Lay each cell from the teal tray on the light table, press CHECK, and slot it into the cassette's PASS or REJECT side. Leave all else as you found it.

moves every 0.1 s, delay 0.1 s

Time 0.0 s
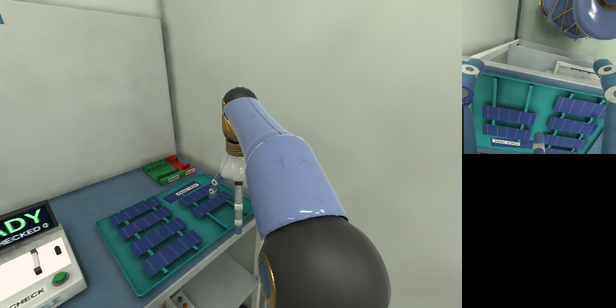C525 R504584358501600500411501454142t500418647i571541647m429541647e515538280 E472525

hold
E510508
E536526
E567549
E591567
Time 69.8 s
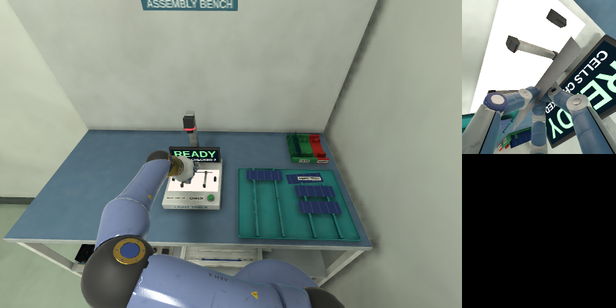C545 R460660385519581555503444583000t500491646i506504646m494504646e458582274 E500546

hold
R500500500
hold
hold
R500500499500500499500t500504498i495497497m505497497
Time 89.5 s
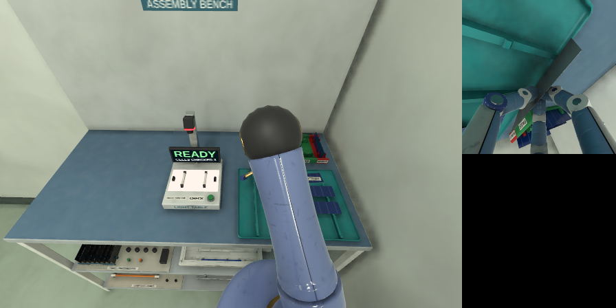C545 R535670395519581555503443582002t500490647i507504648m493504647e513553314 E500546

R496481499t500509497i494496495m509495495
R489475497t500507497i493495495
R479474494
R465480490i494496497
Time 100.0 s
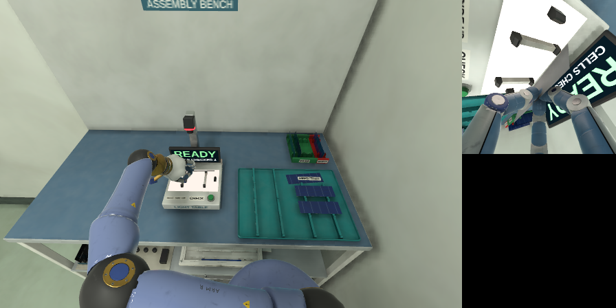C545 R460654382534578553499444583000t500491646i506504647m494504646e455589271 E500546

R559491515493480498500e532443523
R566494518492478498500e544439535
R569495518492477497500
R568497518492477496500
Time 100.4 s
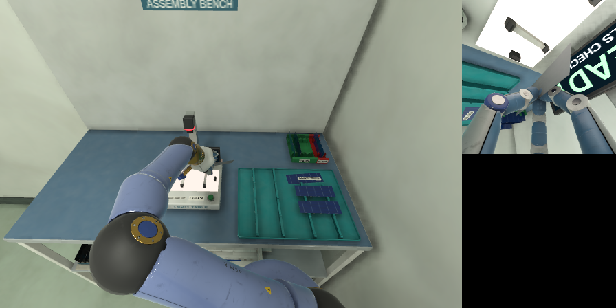C545 R484650387521583552476453585000t500491646i506504647m494504646e468566279 E500546

R568499519493477495500
R566499521493477495500
R566499523494477494500
R566499527494477494500e557495537
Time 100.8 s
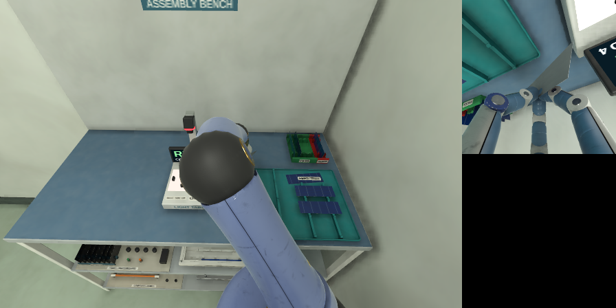C545 R512650395509587548445464576000t500491646i506504647m494504646e497549298 E500546

R564500529495478494500e550505535
R564500530496478494500e547511533
R565499532497478493500
R564499534497479493500
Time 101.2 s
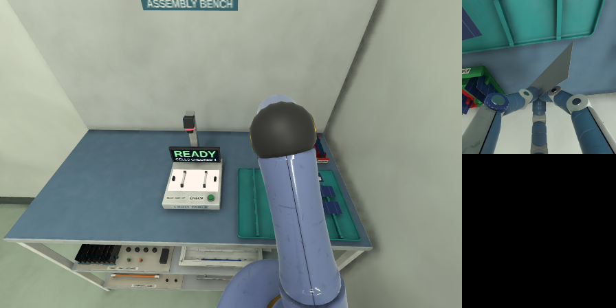C545 R540650406502590543420476555000t500491646i506504647m494504646e519550313 E500546

R563501535498479493500
R561501535499479493500
R559501534500480493500
R552502530501483493500
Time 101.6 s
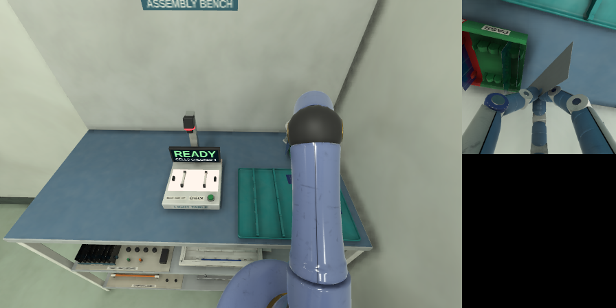C545 R567649421499592539405487528000t500491646i506504647m494504646e539562326 E500546

R543503524501486495500
R527507516501491497500
R515510509501495498500
R506507504
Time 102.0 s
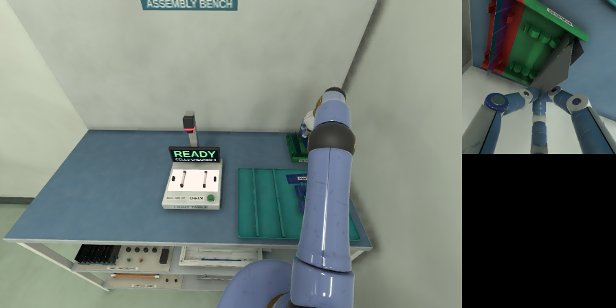C545 R585651431497592538400494507000t500491646i506504647m494504646e553578334 E500546

hold
hold
hold
hold
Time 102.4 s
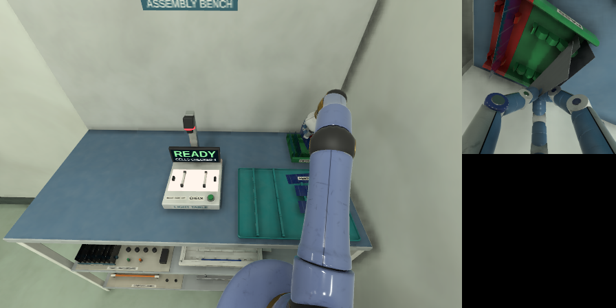C545 R587653432497592539400495505000t500491646i506504647m494504646e555580335 E500546

R499499500505500499500
R499499499509500499500
R498498498512500499500e496476488
R499499498513501499500
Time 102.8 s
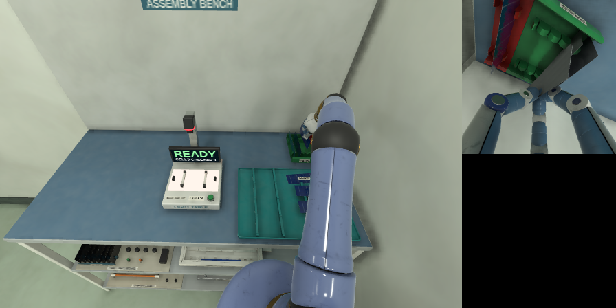C545 R587652432498588547400496505000t500491646i506504647m494504646e554575333 E500546

R499499498512501500500
R499498497509501500500
R500499498505500499500
hold
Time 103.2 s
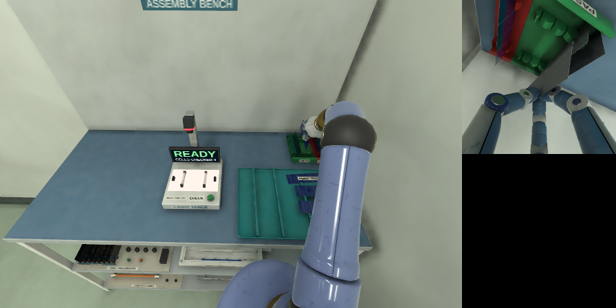C545 R586651432500580560400496506000t500491646i506504647m494504646e555567327 E500546

hold
hold
R500509498501500501500
R500519497502500501500
R501522498502500500500
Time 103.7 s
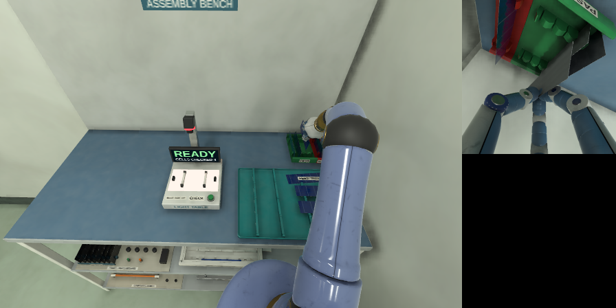C545 R586653431500579561400496505000t500491646i506504647m494504646e556567327 E500546

R500519499
R499515500
R500511499
R500508497
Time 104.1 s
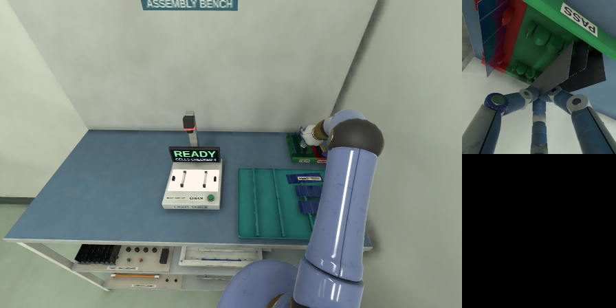C545 R586661431500578562400496505000t500491646i506504647m494504646e560570327 E500546

R500505496
R500504498
R500504500498500500500
R500505502497500500500
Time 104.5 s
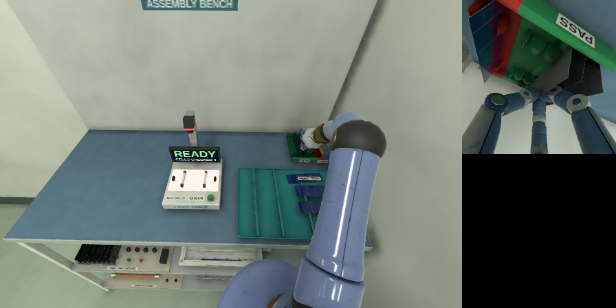C545 R586664430500578562400496505000t500491646i506504647m494504646e561570327 E500546

R500506503496500500500
R500506503496500500500
R499505503496500500500
hold
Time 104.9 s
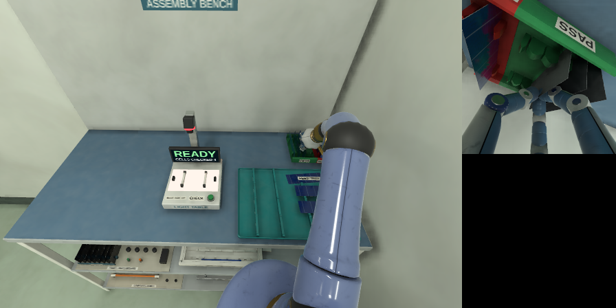C545 R586667431500581558400496505000t500491646i506504647m494504646e559573330 E500546

hold
hold
Rt500504498i495497497m505497497
R500499501t500501499i498499499m502499499
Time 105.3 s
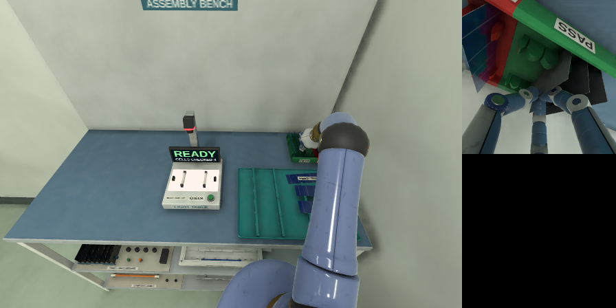C545 R586667431500583556400496505000t500491646i506504647m494504646e557575331 E500546

R501498501t500499500i501500500m499500500
R502496500t500499500i501501500m499501500
R501493499t500499500i502501500m498501500
R499489499t500498500i502501500m498501500
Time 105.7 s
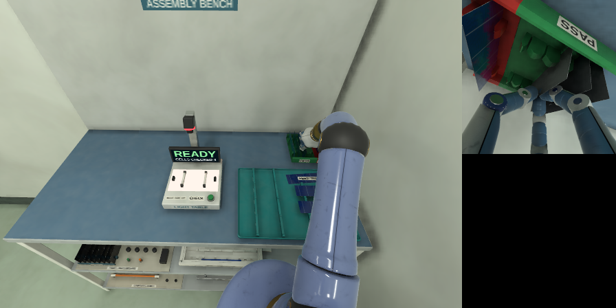C545 R587666431500583556400496505003t500490647i507505647m492505647e557575331 E500546

R498483498t500495500i505503500m495503500
R499478496499502501500t500496500e490487495
R499475488497505503500e486482493
R497477479495509505500
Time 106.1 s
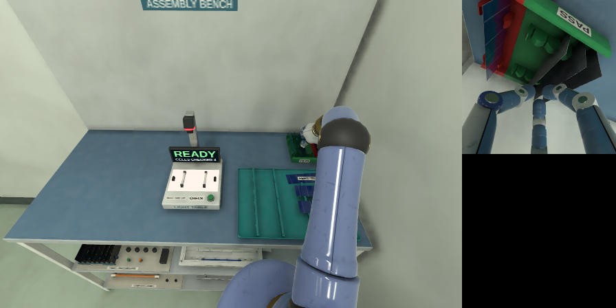C545 R586659430500583556400495507012t500485647i512507647m488507646e555571330 E500546

R498486467493515508500i501500500m499500500
R498496457492520510500
R496501448491524513500
R496502443491525516500
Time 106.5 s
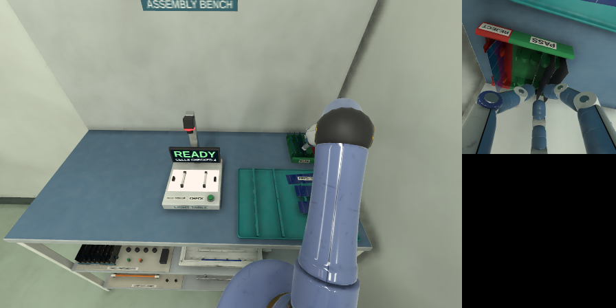C545 R585654414502588548407484532014t500485647i513508647m487508647e549560323 E500546

R497502441492526517500
R499501440494526518500e496477473
R497501438496526518500
R496501438498526518500
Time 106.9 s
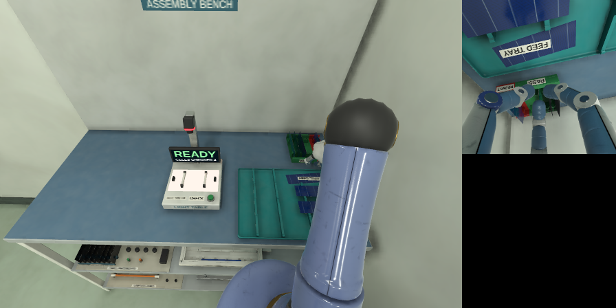C545 R583655389496591541432467565014t500485647i513508647m487507647e547549312 E500546

R497501438500527518500
R498502439502526518500
R498503443504524517500
R498505446505523516500
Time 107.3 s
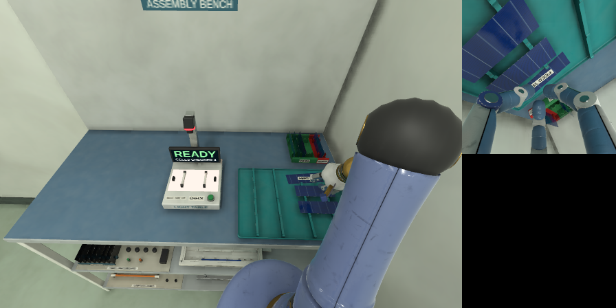C545 R581655363489587547472452583014t500485647i513508647m487507647e549540296 E500546

R497510456505518512500
R497516467504514508500
R498520482502508505500
R499520492
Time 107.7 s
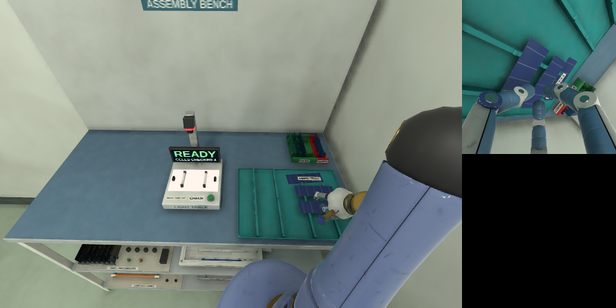C545 R579660346490582557501443582014t500485647i513508647m487507647e552537288 E500546

R500513498500501501500
R500505499
hold
hold
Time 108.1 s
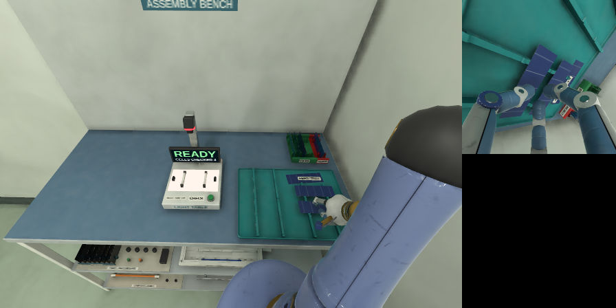C545 R579664345489581557503443582014t500485647i513508647m487507647e556539292 E500546

hold
hold
R509512502t500495500i505503500m495503500e507509517
R516523505t500493500i506503500m494504500e516519529
R513524507m495503500e516519525
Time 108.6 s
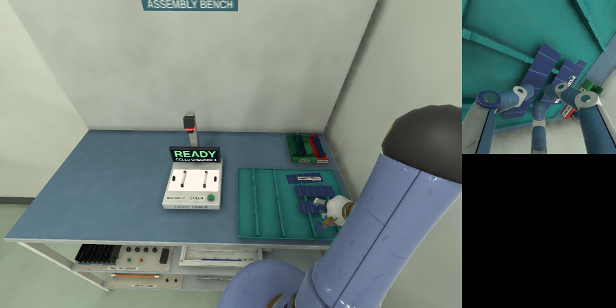C545 R581668346489581557503443582019t500482647i515509647m485509646e557541295 E500546

R505518505
R500511505
R500507508
R500504508
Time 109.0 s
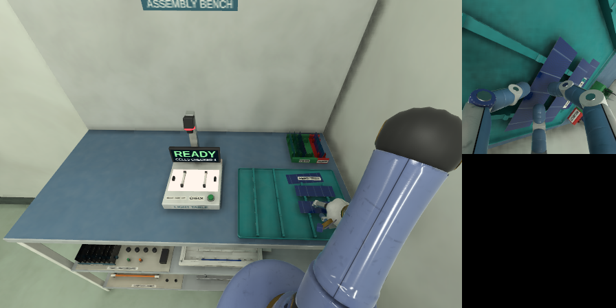C545 R583675349489581557503443582027t500478647i519511647m481511647e562547303 E500546

R500502507
R500499507
R501498507
R501498504
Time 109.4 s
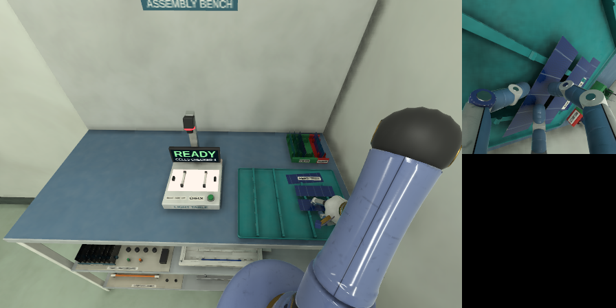C545 R584675352489581557503443582028t500478647i519511647m481511647e562548305 E500546

R500499501
hold
hold
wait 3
R500500499
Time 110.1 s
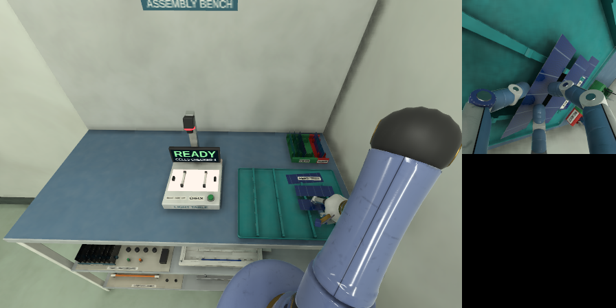C545 R584675352489581557503443582028t500478647i519511647m481511647e562548305 E500546

hold
hold
hold
R500496502t500505500i495497500m504498500
R499493504
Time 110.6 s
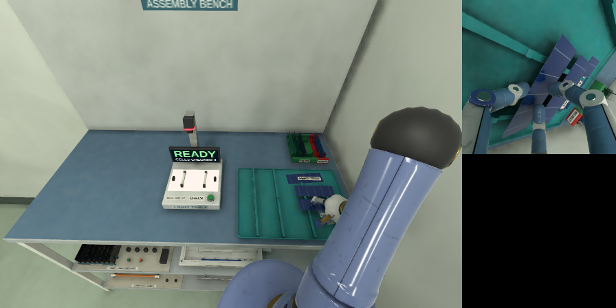C545 R584675352489581557503443582028t500478647i519511647m481511647e562548305 E500546

R499492504t500505500i495497500m504497500
R500493503t500505500i495497500m504497500
R501494502t500505500i495497500m504497500
R501496502t500505500i495497500m505498500
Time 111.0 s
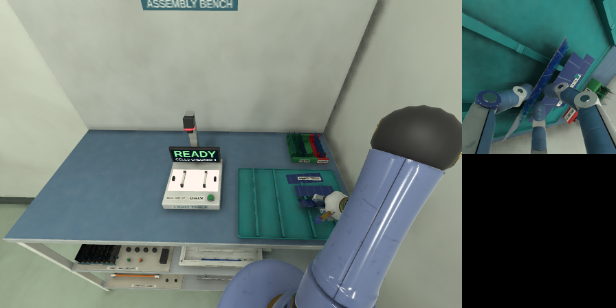C545 R584672354489581557503443582016t500484647i513507647m486508647e560546303 E500546

R500497502t500505500i494497500m505498500
R500497502t500505500i494497500m505497500
Rt500506500i495497499m505497500
R501498500t500500499i499499499m505497500
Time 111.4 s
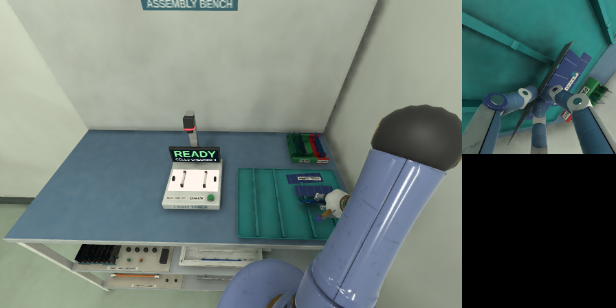C545 R584670355489581557503443582003t500490647i507505648m491505647e560546302 E500546

Rt500503498i495496497m503498498
R500497501t500507496i491494494m507496495
R499490501498500500500m507496495
R496481502497500500500i491495495
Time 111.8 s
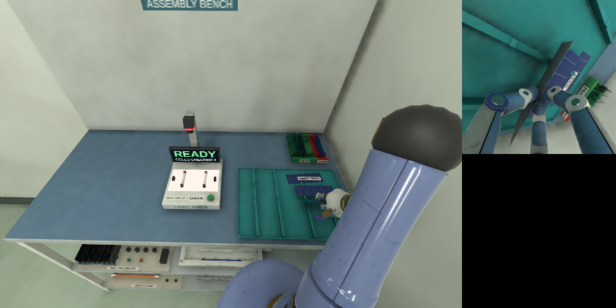C545 R584670355489581557503443582000t500491647i506504647m493504647e559545302 E500546

R487475504496500500500
R476474508494500500500
R462481512494500500500
R450490517494500500500
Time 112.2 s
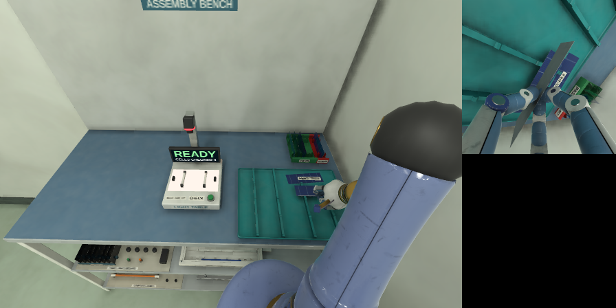C545 R578660356489585552503448585000t500492647i505504647m493504647e551539294 E500546

R442494520494499500500
R439495521494499501500
R438495520495500501500
R437495519496500500500
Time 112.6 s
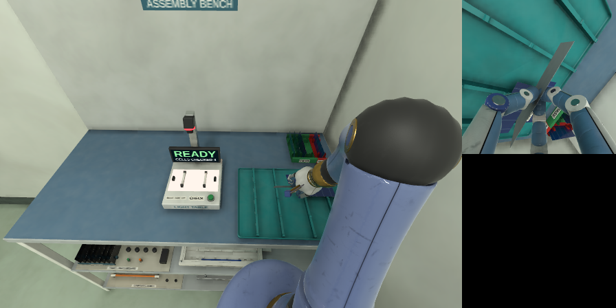C545 R555657365489589544503456590000t500492647i505504647m493504647e540536292 E500546

R435495516
R434496513499500501500
R434497510
R434497508501500501500
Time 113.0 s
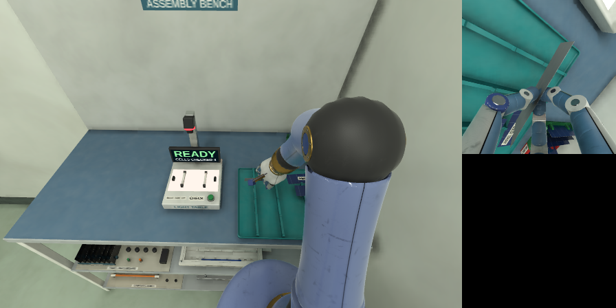C545 R527655372489591541502459591000t500492647i505504647m493504647e528537293 E500546

R434496506503500501500
R435496503504500501500
R434496500504500500500e456508486
R432496499505500500500e451511482
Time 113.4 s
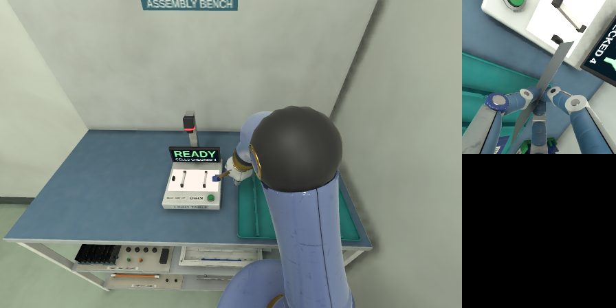C545 R499654375488589543503457590000t500492647i505504647m493504647e513539291 E500546

R433495498506500501500
R440496498507500501500
R452500500507500500500
R463504504506500500500
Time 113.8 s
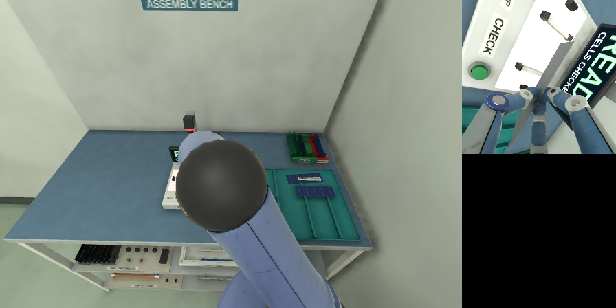C545 R472652376488586550503450587000t500492647i505504647m493504647e493545284 E500546

R479508510505500500500
R491510513504499500500
R498507509
hold
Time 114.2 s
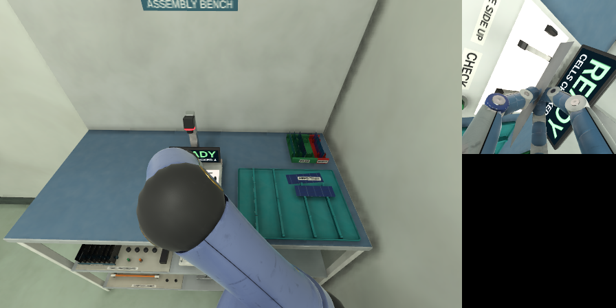C545 R461655380489582556503444583000t500492647i505504647m493504647e484552284 E500546

R501499500501500501500
hold
hold
R499506506499500501500
